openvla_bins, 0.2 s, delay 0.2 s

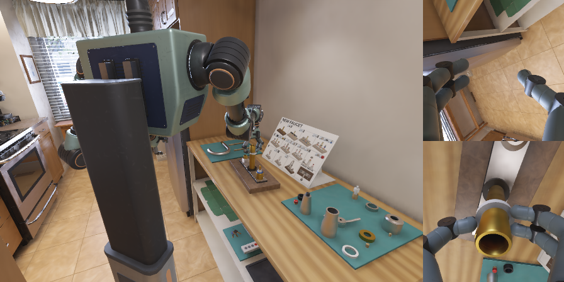R 229 64 1142, 3 94 33, 85 -19 49, 36, tips 0 -27 129, 12 26 132, -12 26 131. L -292 35 1224, 21 41 89, -19 91 -37, 60, tips 0 39 145, 12 -38 147, -12 -38 146. Base. Camera 1498, -5 -93 -37

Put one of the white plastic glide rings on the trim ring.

128 132 130 128 128 128 44 128 128 128 128 128 128 128 128 128 128 128 128 128 128 128 122 128 128 128 128 128 128 128 128 128 128 128 128
